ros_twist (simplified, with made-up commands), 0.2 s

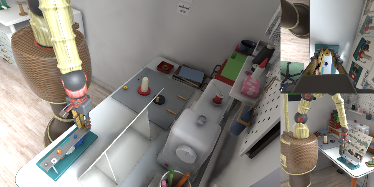R 413 -234 830, 0 -1 -100, 100 5 0, 29. Base. Camera 821 -559 1542, -29 64 -71, 87 49 8

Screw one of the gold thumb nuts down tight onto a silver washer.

twist: {linear: {x: 0.000, y: 0.000, z: 0.002}, angular: {x: 0.00, y: 0.00, z: 1.95}}
gripper: {position: 0.018}
cmd_vel: {linear: {x: 0.000, y: 0.000}, angular: {z: 0.00}}
